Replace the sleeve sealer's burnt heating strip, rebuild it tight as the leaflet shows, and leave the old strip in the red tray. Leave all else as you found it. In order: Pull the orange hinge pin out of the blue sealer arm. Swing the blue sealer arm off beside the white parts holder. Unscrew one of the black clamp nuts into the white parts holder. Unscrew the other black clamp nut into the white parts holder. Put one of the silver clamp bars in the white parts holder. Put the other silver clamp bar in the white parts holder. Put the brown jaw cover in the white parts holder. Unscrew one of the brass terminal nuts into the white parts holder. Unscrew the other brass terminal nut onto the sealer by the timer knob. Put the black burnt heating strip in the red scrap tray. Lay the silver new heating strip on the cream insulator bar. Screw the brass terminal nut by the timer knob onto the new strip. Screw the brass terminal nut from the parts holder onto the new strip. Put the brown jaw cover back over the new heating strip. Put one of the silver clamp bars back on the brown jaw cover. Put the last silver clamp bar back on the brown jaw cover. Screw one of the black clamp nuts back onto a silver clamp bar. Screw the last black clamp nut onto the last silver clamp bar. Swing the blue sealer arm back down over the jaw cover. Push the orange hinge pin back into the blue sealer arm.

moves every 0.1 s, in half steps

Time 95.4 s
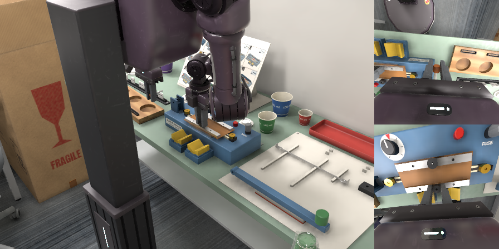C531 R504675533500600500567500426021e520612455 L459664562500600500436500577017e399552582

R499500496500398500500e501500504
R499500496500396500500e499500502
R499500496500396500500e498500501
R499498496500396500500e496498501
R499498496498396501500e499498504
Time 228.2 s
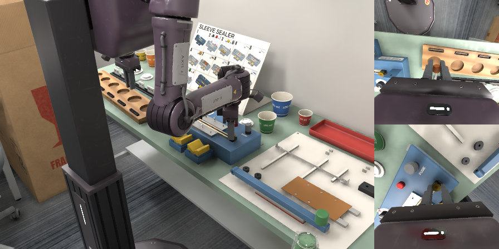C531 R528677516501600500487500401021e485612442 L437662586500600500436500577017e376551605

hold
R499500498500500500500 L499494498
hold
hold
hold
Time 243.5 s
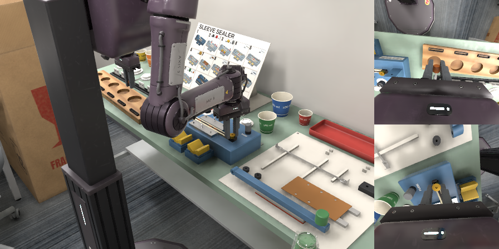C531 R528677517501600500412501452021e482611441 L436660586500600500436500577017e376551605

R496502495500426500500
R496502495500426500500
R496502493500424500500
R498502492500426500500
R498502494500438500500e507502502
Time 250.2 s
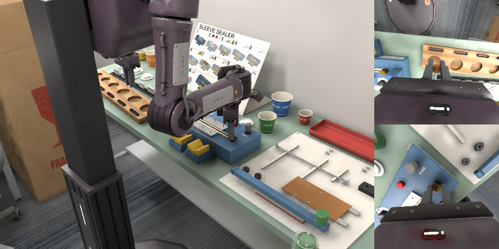C531 R528677516501600500489500401021e485612442 L437659586500600500436500577017e375550605

hold
hold
hold
hold
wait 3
R501494498500502500500
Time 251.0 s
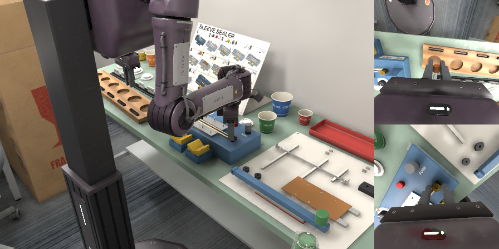C531 R528678516501600500489500401029e485612442 L437659586500600500436500577017e375550605

R501490498
R499492496500502500500
R499498496
hold
hold
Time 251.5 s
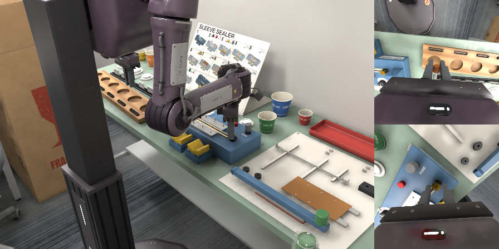C531 R528676516501600500487500401029e484612443 L437659586500600500436500577017e375550605

R499502498500524500500
R498504499500550500500
R498504499500572500500
R502500499502586499500
R504498499502592499500
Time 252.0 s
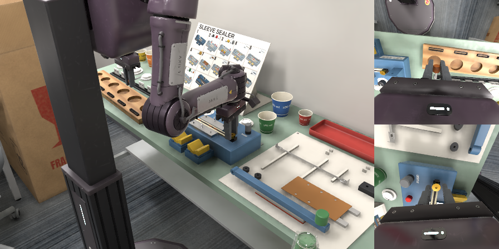C531 R528677516501600500433500425029e482611442 L437659586500600500436500577017e375550605

R502498499500592500500
R502500501500592500500
R504500501502590499500
R504500499502576499500
R501500498500558500500
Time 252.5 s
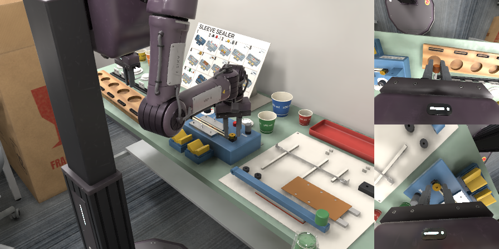C531 R529677517500600500400500496029e480611441 L437659586500600500436500577017e375550605

R501500498500532500500
R501500498500510500500
hold
hold
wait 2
R499502498
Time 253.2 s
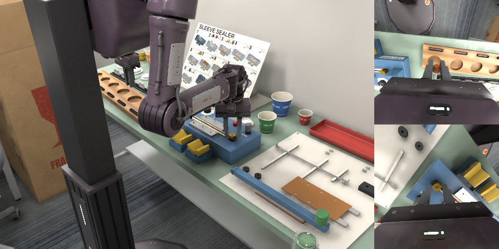C531 R529677517500600500400500506029e480611441 L437659586500600500436500577017e375550605

hold
hold
R499500498
hold
R499500496500500500471
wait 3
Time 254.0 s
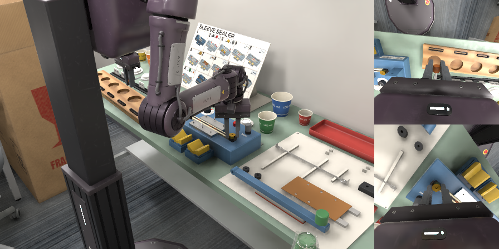C531 R529678517500600500400500506021e480611441 L437659586500600500436500577017e375550605

hold
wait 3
R499498498500480500500
R499500498500460500500
R497500497500442500500
R497498497500430500500
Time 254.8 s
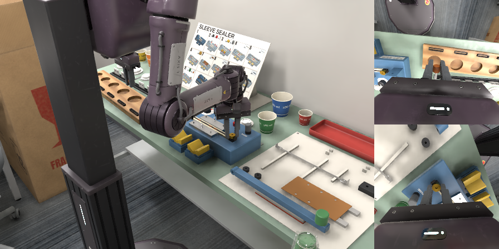C531 R528678517500600500402500478021e481611441 L437659586500600500436500577017e375550605

R497498497500426500500
R496498495500426500500
R496500495500426500500
R496500495500426500500
R496500495500426500500
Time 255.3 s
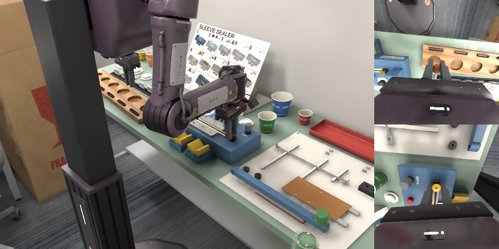C531 R528678516500600500441500420021e483611442 L437659586500600500436500577017e375550605

R496500493500428500500
R496500493500438500500
R498500494500452500500
R498500494500474500500
R498500494500492500500
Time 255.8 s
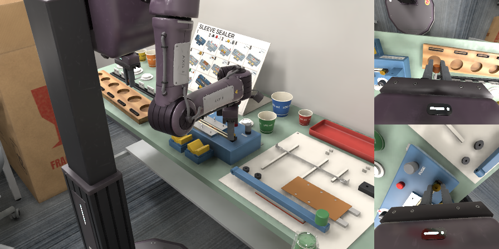C531 R527678516500600500487500401021e486612442 L437659586500600500436500577017e375550605

hold
hold
R499500496500500500500 L499494496
hold
hold
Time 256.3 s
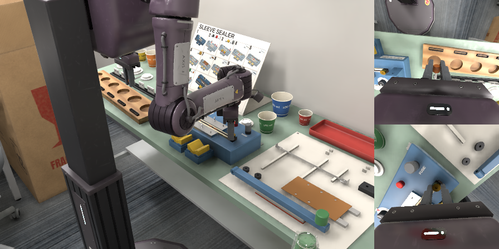C531 R527678516501600500489500401021e486612442 L436659586500600500436500577017e375550605

hold
R499500496500502500515
R499500496500502500508
hold
hold
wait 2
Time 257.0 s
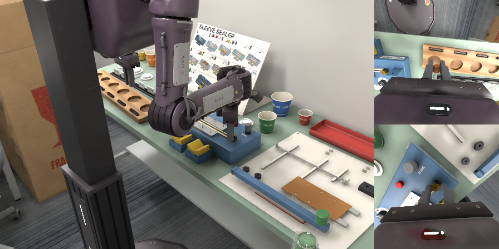C531 R527678515501600500489500401029e486612442 L436659586500600500436500577017e375550605

R502498499
hold
hold
hold
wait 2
R499494496500502500500
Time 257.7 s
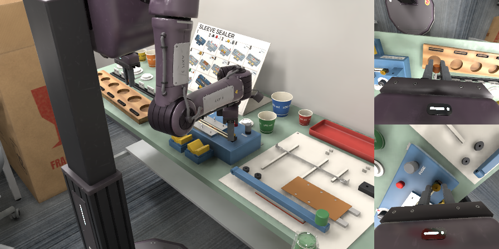C531 R527678516501600500488500401029e486612443 L436659586500600500436500577017e375550605

R499490496
R499494498
hold
hold
R501500498500504500500
